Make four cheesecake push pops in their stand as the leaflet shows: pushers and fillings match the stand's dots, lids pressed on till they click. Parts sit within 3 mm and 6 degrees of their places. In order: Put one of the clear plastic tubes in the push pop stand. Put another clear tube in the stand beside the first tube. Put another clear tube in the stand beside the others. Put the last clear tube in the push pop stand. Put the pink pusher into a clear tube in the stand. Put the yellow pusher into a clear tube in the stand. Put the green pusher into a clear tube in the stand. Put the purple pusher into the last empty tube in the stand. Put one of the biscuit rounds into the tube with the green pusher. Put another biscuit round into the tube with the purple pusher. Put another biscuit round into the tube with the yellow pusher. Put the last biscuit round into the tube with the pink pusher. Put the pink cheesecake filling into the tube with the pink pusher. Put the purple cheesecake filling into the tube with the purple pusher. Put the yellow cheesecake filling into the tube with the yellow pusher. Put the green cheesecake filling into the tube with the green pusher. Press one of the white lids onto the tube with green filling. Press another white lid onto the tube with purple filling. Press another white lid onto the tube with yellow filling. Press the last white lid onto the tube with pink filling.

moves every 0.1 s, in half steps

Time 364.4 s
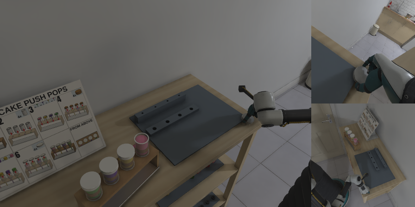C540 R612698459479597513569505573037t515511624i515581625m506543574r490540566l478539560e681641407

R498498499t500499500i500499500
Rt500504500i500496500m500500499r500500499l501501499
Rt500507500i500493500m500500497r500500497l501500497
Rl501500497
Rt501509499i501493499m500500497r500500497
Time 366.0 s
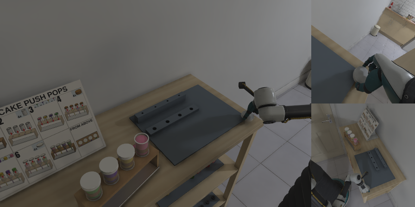C540 R610693458478597512566506575035t515512624i515580625m506544564r490542558l478541552e681639410

R452468478494480500500
R445472474494474500500
R441474473494468500500
R438476470494464500500
R436474469495462503500
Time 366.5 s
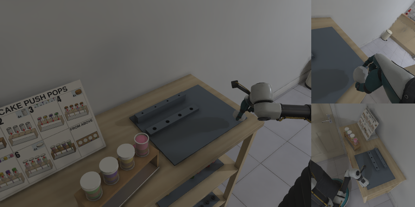C540 R596686451476597500546511588035t515512624i515580625m506544564r490542558l478541552e675644408

R435472467495460503500
R432470468498460501500
R428468469499460502500
R428468469499460502500
R427466471499458502500
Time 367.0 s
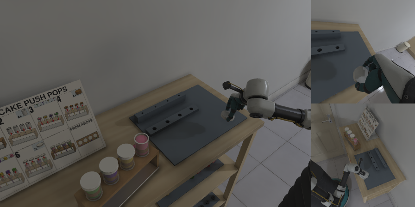C540 R579680443476597490514513598035t515512624i515580625m506544564r490542558l478541552e664651402

R427468471499458502500
R424470468498458501500
R421474463498458501500
R418474460498458501500
R419476456499460502500
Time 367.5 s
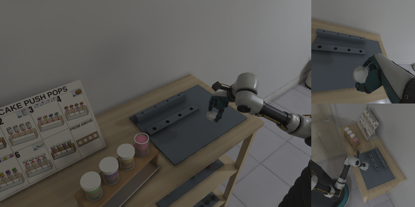C540 R560673435480596481478515596035t515512624i515580625m506544564r490542558l478541552e647656395

R418474454499460504500
R420472452499460504500
R419470454499458502500
R423470455499458502500
R423470455501458502500
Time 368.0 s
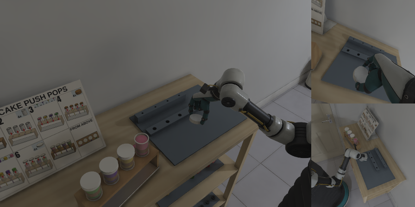C540 R541667424487596474446515583035t515512624i515580625m506544564r490542558l478541552e626657387

R428468454503460503500
R429466457505460504500
R429466457505460504500
R429468457505460504500
R430468455505460504500
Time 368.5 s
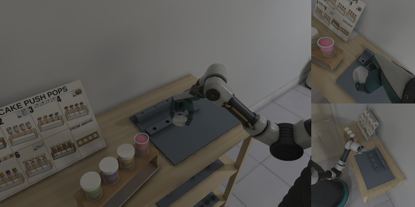C540 R523660414494597475421511560035t515512624i515580625m506544564r490542558l478541552e609652380

R428470454508460502500
R428470453508460502500
R433468452510460503500
R436466453510460503500
R439466451510460503500
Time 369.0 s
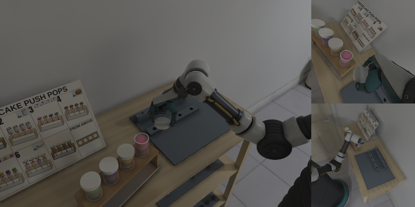C540 R506653404500598481405506531035t515512624i515580625m506544564r490542558l478541552e593643375

R443468453510462503500
R445468451509462505500
R451472453509464505500
R459476455507468504500
R466484459508472502500
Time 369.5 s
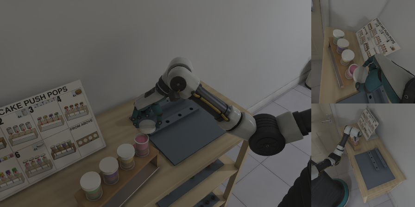C540 R494647393503599488400503501035t515512624i515580625m506544564r490542558l478541552e583633371

R471494465508476502500
R477508473505482504500
R487522482503490503500
R495526488501494502500
R500524492
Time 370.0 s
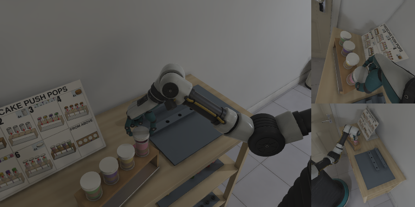C540 R489652388503600492401502489035t515512624i515580625m506544564r490542558l478541552e580630368

R502514494
hold
R503500497
hold
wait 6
R505496497
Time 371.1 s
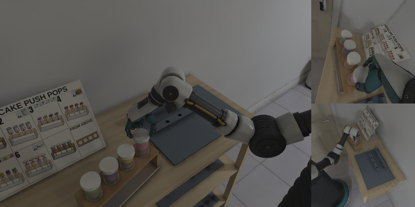C540 R489653388502600492401501489035t515512624i515580625m506544564r490542558l478541552e581631368

hold
hold
hold
R501498496
R501500498502500499500
R503502497
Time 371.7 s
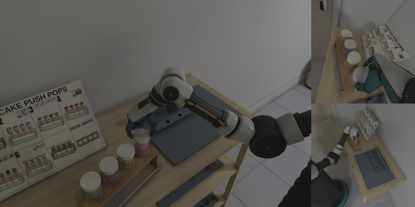C540 R490654388503600493401502489035t515512624i515580625m506544564r490542558l478541552e581631368

R503502497
R503502497
R502500499
R502502499
R501502496
